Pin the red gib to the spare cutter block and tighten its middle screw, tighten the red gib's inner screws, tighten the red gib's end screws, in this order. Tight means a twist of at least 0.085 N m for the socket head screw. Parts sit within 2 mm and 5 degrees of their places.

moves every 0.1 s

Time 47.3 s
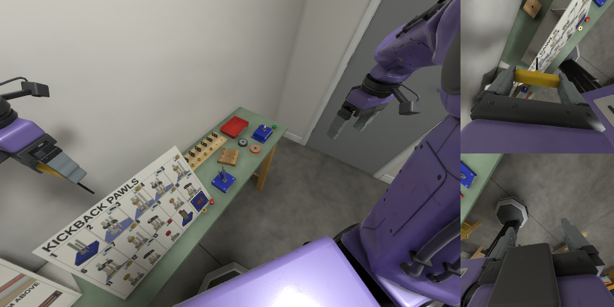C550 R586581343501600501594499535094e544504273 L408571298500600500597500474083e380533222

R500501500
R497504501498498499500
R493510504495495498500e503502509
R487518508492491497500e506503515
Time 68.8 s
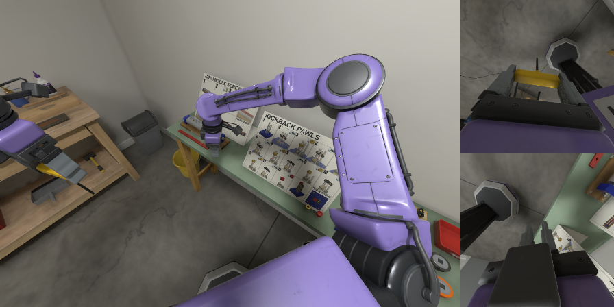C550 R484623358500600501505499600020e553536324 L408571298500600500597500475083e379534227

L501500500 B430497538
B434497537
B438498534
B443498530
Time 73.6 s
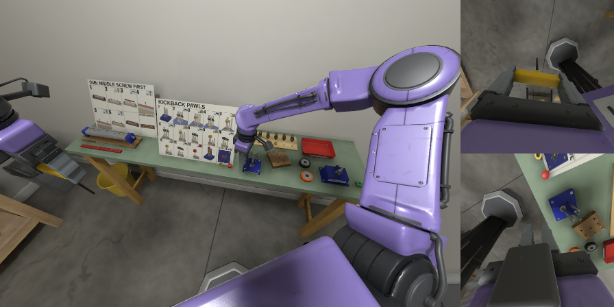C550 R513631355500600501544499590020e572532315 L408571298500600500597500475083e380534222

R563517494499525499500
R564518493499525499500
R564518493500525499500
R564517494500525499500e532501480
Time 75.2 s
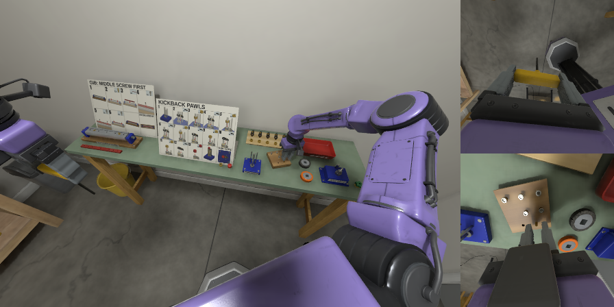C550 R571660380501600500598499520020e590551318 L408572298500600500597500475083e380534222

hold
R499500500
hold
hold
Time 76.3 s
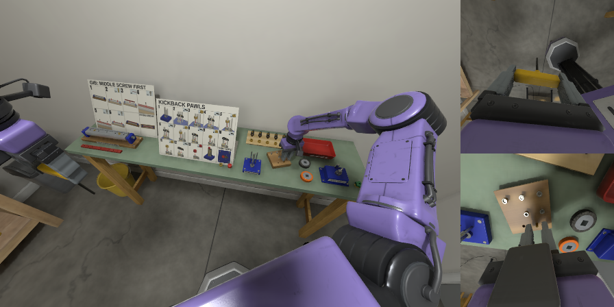C550 R571660381501600500598499520020e590552319 L408572298500600500597500475083e380534222

R500509502
R501509500
R501507500
R500504500
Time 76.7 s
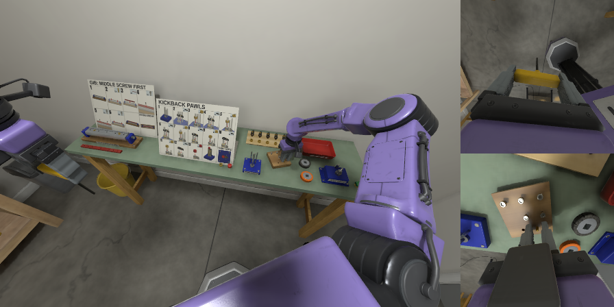C550 R571663381501600500598499520020e589553320 L408572298500600500597500475083e380534222

hold
hold
hold
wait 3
R500500500500500500480
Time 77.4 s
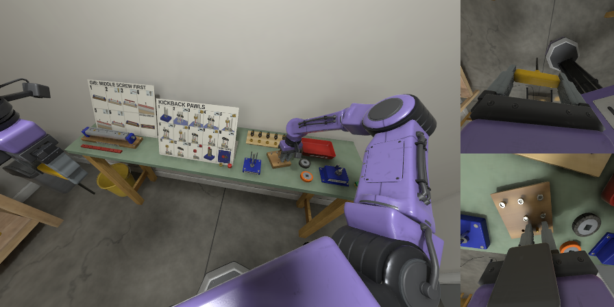C550 R570664381501600500598499520020e588554320 L408572298500600500597500475083e380534222

hold
hold
hold
R501495500
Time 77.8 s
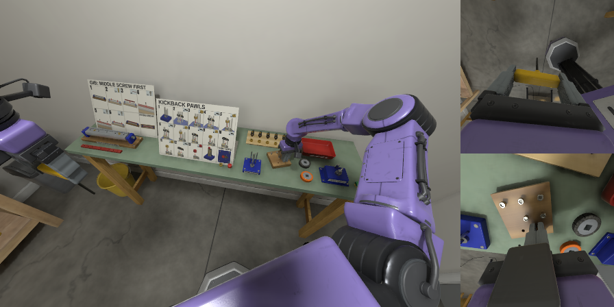C550 R571664381501600500598499520004e588554320 L408572298500600500597500475083e380534222

R501486500
R500473497
R498460491499498500500e511477484
R495457479499496500500e516472476
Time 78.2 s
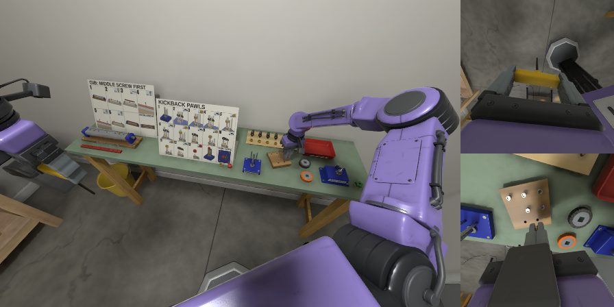C550 R570655380501600501598499521004e591548317 L408572298500600499597500475083e380534222

R493463463499493500500
R489476449499490499500
R484486441499487499500
R475490445499482500500e507479477
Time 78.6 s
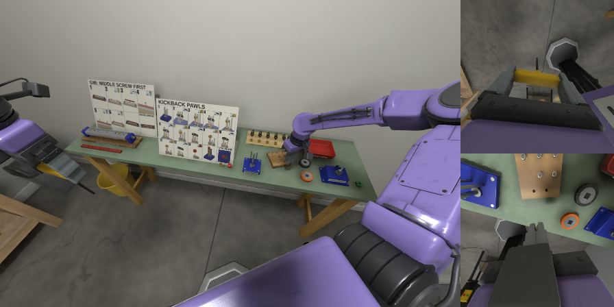C550 R565644361501600501594499534004e596537306 L408571298500600499597500475083e380534222

R464488457499477500500e501485486
R454484475499472500500e493491498
R449481490499470500500e486495508
R446479501499468500500e482498514
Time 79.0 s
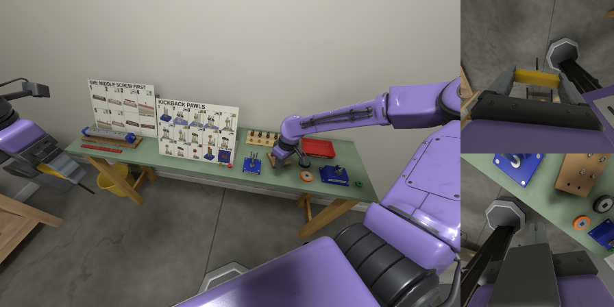C550 R549638353501600501576499565004e595532303 L408571298500600500597500475083e380534222

R445478506499468500500e478499517
R444477508500469501500e474500518
R443477509500469501500e472500518
R444477508500470501500e471500517
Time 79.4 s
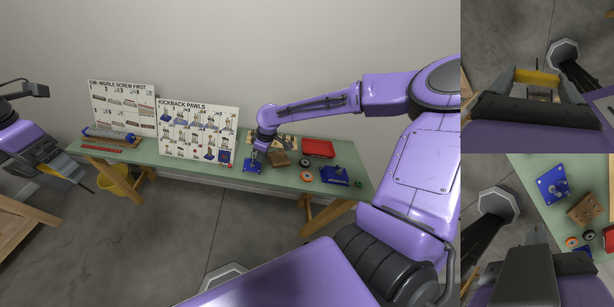C550 R527629356501600500544499590004e585531310 L408571298500600500597500475083e380534222

R447479506500471501500e471501515
R456483505500475501500e475501512
R467487504500481501500e481502509
R480492503500488501500e488502506
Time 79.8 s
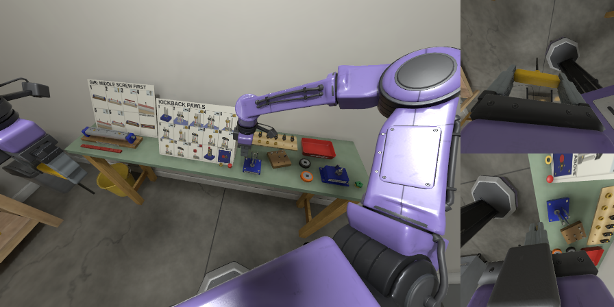C550 R512623357500600500516500599004e576532314 L408571298500600500597500475083e380534222

R491496501e495502503
hold
R500500500
hold
hold
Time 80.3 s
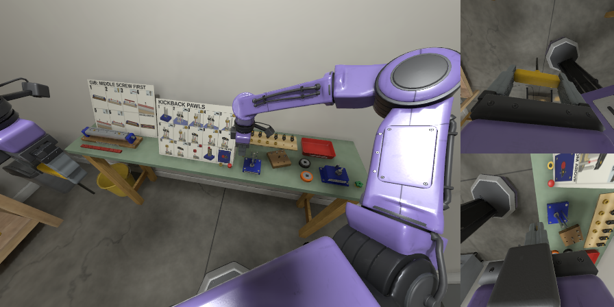C550 R510623357500600500513500599004e574532315 L408571298500600500597500475083e380534222

B502500502
B508500508
B516500517
B525501528
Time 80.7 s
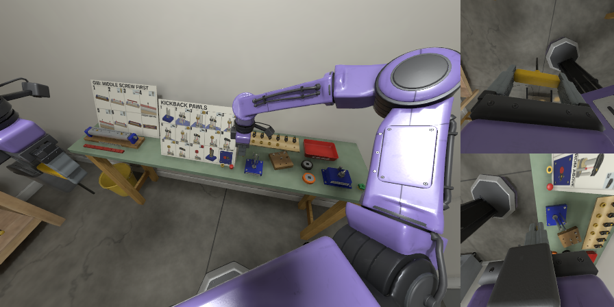C550 R510622358499600501513499599004e574532316 L408571299500600500597500475083e379534223

R497501503 L497502503 B534501537
B542502545
R497501502500499499500 B549502551
L498500501 B555503558
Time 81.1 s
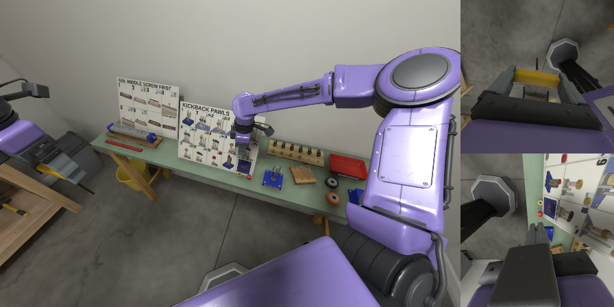C550 R510623357500600500513500599004e574532315 L408571298500600500597500475083e379534222

R498500500 B560504563
B565504568
L498501500 B568505569
B571505573
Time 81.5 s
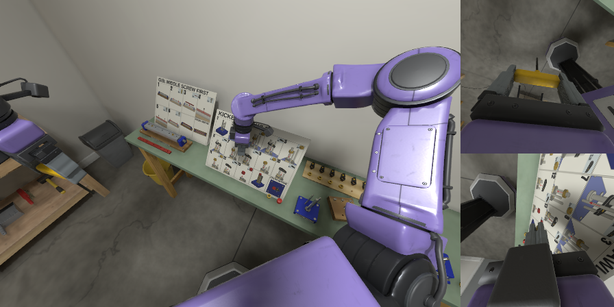C550 R510623357500600501512499599004e573532315 L408571298500600500597500475083e379534222

B572505574
B572505573
B571505573
L499499498 B569505570
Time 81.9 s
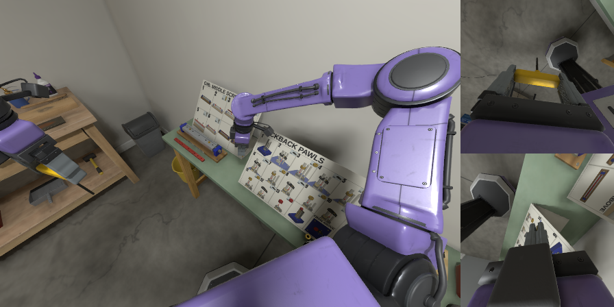C550 R510623357500600500512500599004e573532315 L408571298500600499597500475083e379534221

B566505566
B562504562
B557504556
B550503550
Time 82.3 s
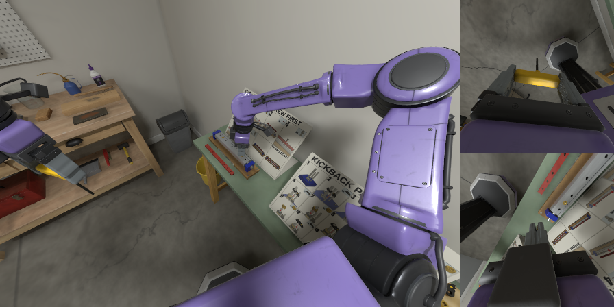C550 R510623357500600500512500599004e574532315 L408571298500600499597500475083e380534221

R501499498 L501499498 B543503543
B536502535
B528502527
R502499498 L502499498 B519501517
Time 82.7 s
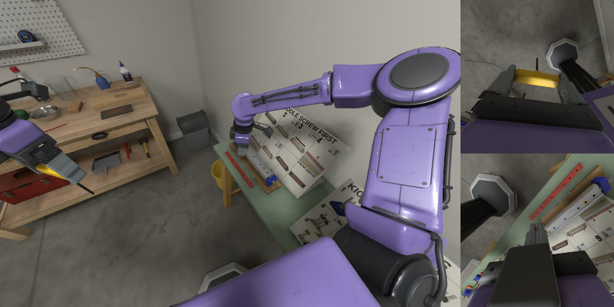C550 R510623357501600500512500599004e574532315 L408572298500600499597500475083e380534221

R503499498 L503499499 B510501509
hold
hold
hold
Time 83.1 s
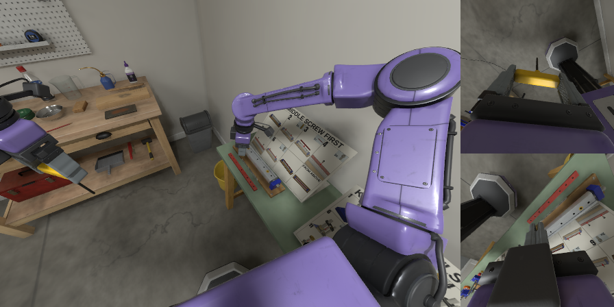C550 R510623357500600500512499599004e574532315 L408571298500600499597500475083e380534222

hold
hold
L499500501
hold
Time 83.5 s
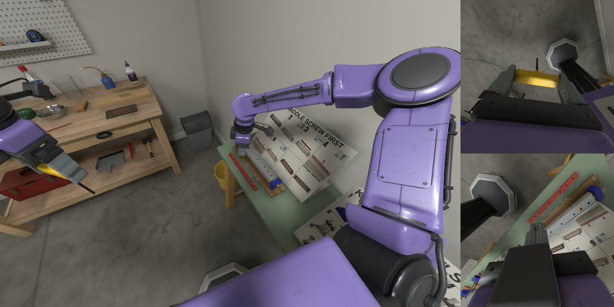C550 R510623357500600500512499599004e574532315 L408572298500600500597500475083e380534222

hold
hold
hold
hold
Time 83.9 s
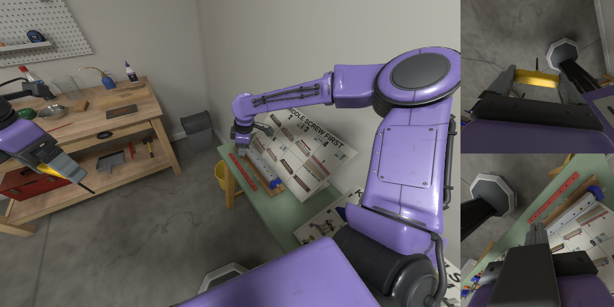C550 R510623357500600501512499599004e574532315 L408571298500600500597500475083e380534222

R502504506500497500500 B500500500
R505507513500493500500
R509513524500488500500
R511517534500483500500
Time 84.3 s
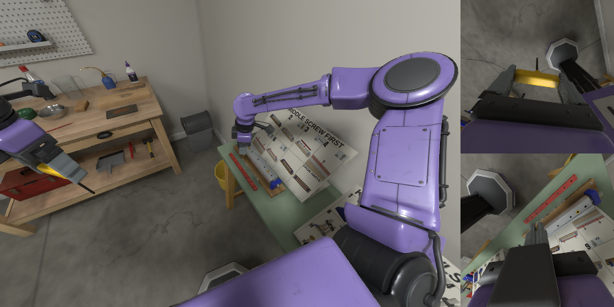C550 R512625362500600500504500600004e574535317 L408571298500600500597500475083e380534222

R514522542500479500500
R516525547501477500500
R517526548501476500500
R517526547501476501500
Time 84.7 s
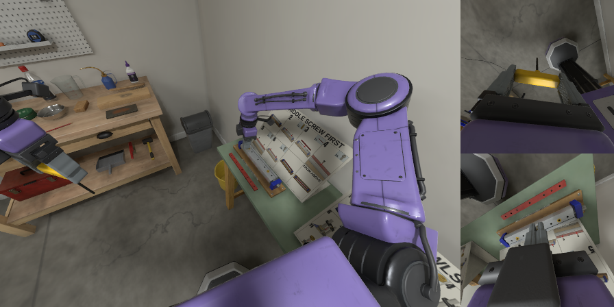C550 R516633375501600500480500598004e572546324 L408571298500600500597500475083e380534222

R515524543501478501500
R512522536501482500500
R508520524501488500500
R504518513501493500500
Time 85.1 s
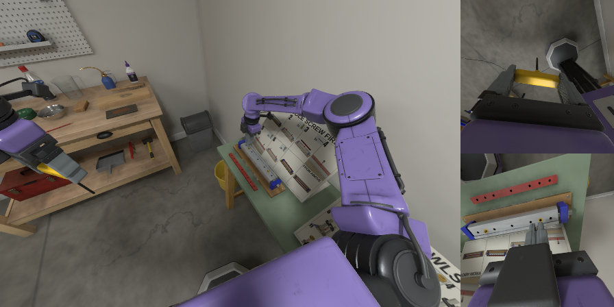C550 R522643391500600499453501588004e568557328 L408571298500600500597500475083e380534222

R502511505
hold
hold
R500500499
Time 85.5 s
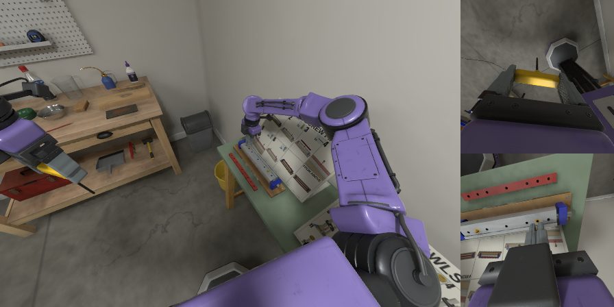C550 R522645393500600500451500587004e567559329 L408571298500600500597500475083e380534222

hold
hold
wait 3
R500503500e502504500
R500507500
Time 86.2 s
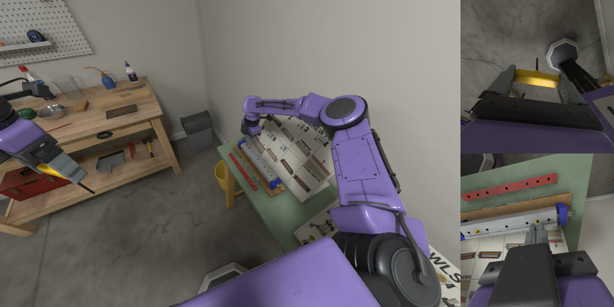C550 R522646392500600500451500587004e567559329 L408571298500600500597500475083e380534222

R500509500
R499509500
R499507500
R499506499
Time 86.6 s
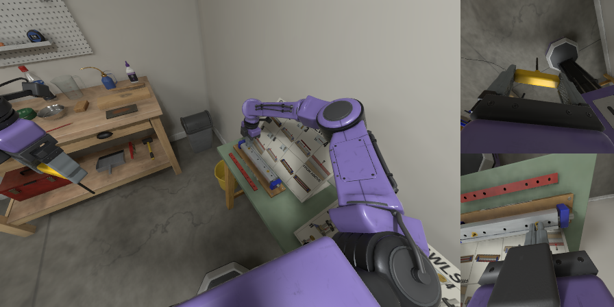C550 R522649392500600500451500587004e567561329 L408571298500600500597500475083e380534222

R500505499
R500505499
R500504500
R500503500
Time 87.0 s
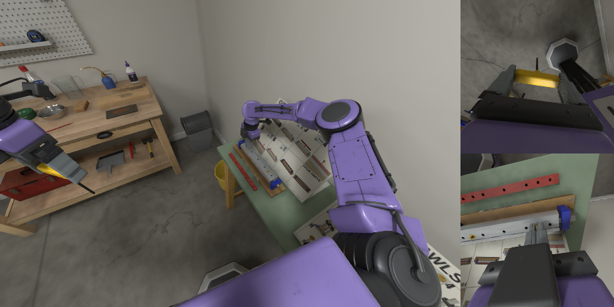C550 R522651392500600500451500587004e566562330 L408571298500600500597500475083e380534222

R500502500
hold
hold
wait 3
R500502500
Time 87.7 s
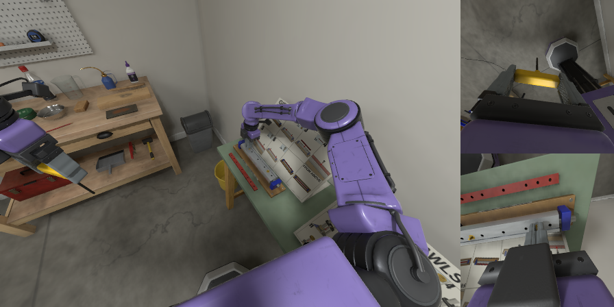C550 R522651392500600500451500587004e566562330 L408571298500600500597500475083e380534222

R499504499
R499505499
R499504499
hold
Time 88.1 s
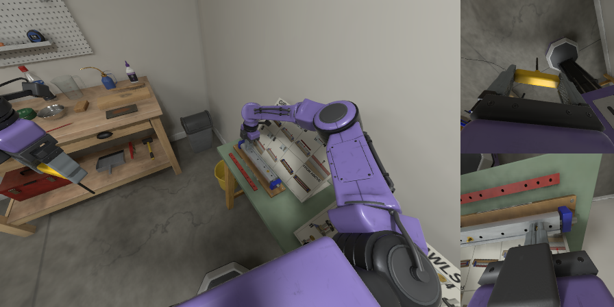C550 R522653392500600500451500587004e566563330 L408571298500600500597500475083e380534222

hold
hold
R499500500500500500516
hold
hold
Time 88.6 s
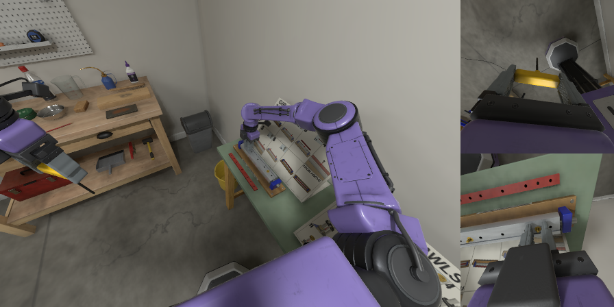C550 R521653392500600500451500587020e565563330 L408571298500600500597500475083e380534222

hold
R501498500
R501491500
R500483499500503500513
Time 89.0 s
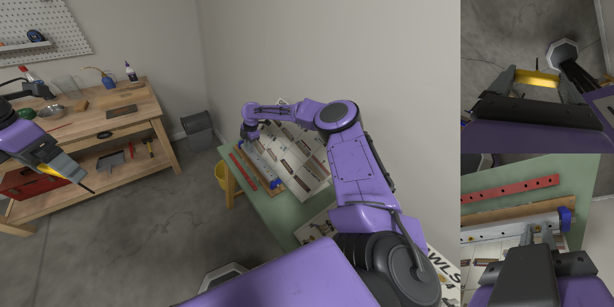C550 R521651392500600500451500587023e566563330 L408571298500600500597500475083e380534222

R498478494500513500500
R496478487500524500500
R494485480500537500500e505478494
R492493475500546500500e503479494
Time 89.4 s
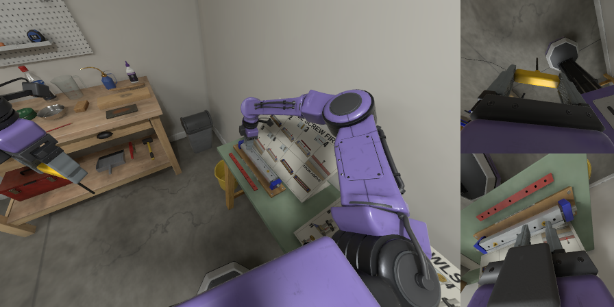C550 R520644387500600501484499599033e568555328 L408571298500600500597500475083e380534222

R492500473500551500500
R492501472500552500500
R491501472499552500500
R490501472499551500500
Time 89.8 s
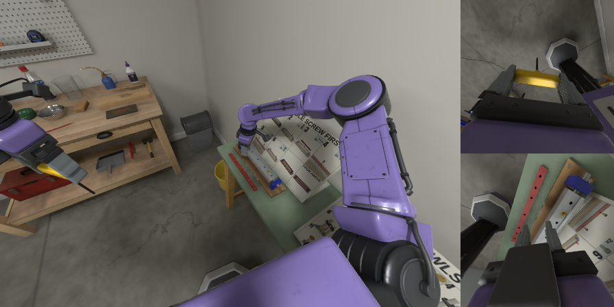C550 R517645377501600501549499587033e566546325 L408571298500600499597500475083e380534222

R491509474500548500500e485483494
R493519477500543500500
R495532483500531500500
R497539490499518500500
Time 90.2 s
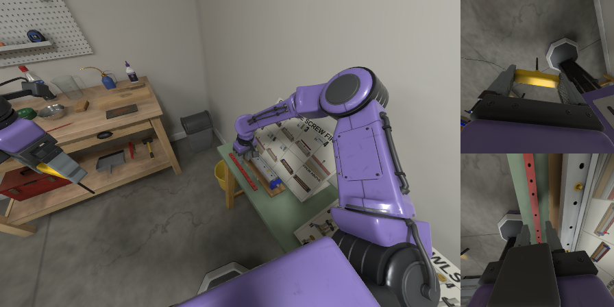C550 R515653370501600501585499553033e560542324 L408571298500600500597500475083e380533222

R498538496499508500500
R500530500
R500517500
hold
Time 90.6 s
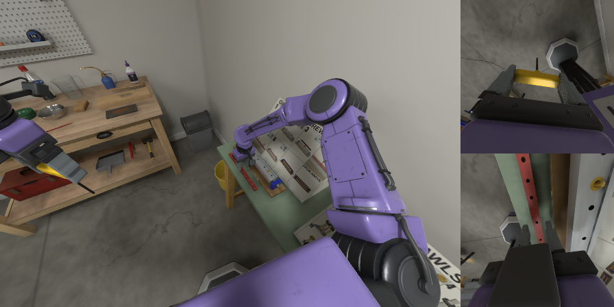C550 R515663369501600500587499549033e555548326 L408571298500600500597500475083e380533222

hold
hold
R500500500
hold
hold
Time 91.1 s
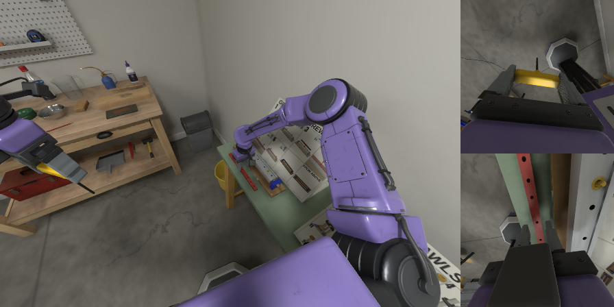C550 R514663369501600500587499549033e555548327 L408571298500600500597500475083e380533222

hold
hold
R500504500
R500509500
R499512500
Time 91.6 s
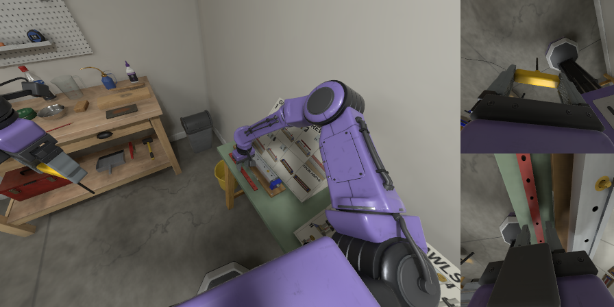C550 R514665369501600500587499549033e555549327 L408571298500600500597500475083e380533222

R499512500
R500510500
R501510500
R501507500
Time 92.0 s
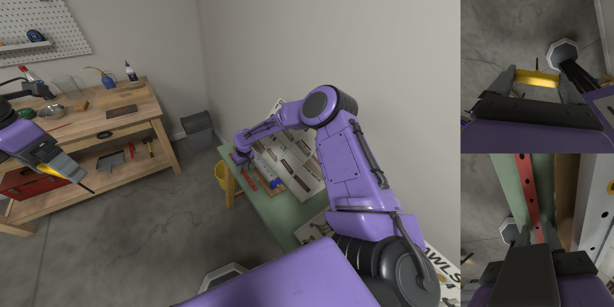C550 R514669369501600500587499549033e554552328 L408571298500600500597500475083e380533222

R500506500
hold
hold
hold
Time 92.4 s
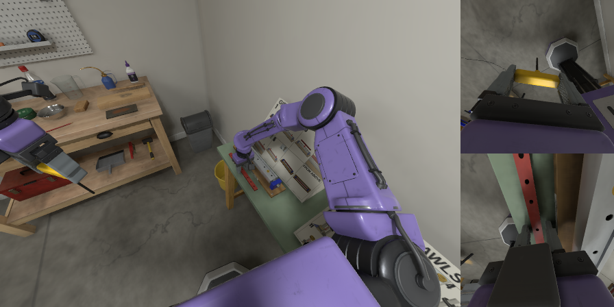C550 R514670369501600500587499549033e553553328 L408571298500600500597500475083e380533222

R500500499501500500467
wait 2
R500500500
R500498500
R501490500e507495499
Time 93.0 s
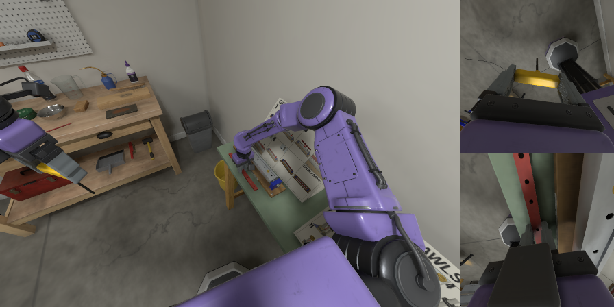C550 R514670369501600501587499549019e553553328 L408571298500600500597500475083e380533222

R501478500
R500464500
R500454500
R505450501
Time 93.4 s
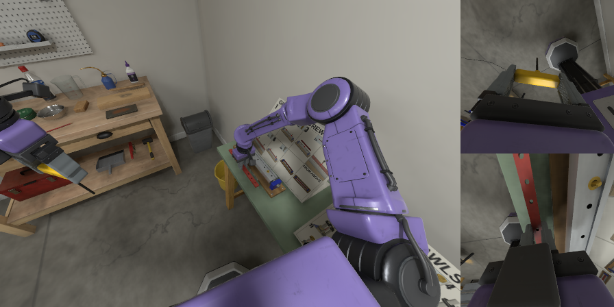C550 R514660369501600501587499549019e556546326 L408572298500600499597500475083e380534222

R513452503
R527466506499501500500e529484489
R536482507
R533499506
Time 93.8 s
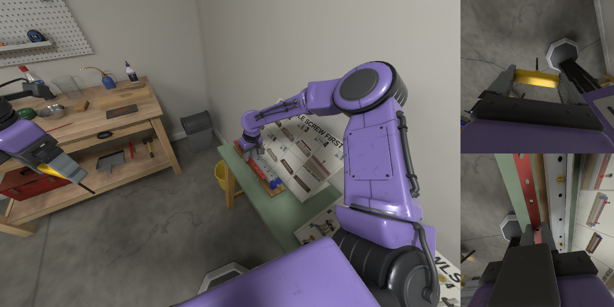C550 R523646371501600500587499549019e566539322 L408572298500600500597500475083e380534222

R521507504
R508506502
R502502500
hold
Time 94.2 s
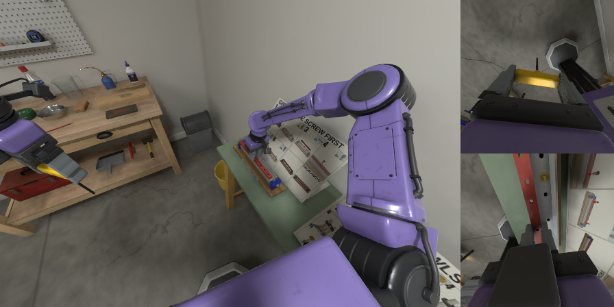C550 R528648372501600500587499549019e569540321 L408572298500600499597500475083e380534222

hold
hold
hold
hold
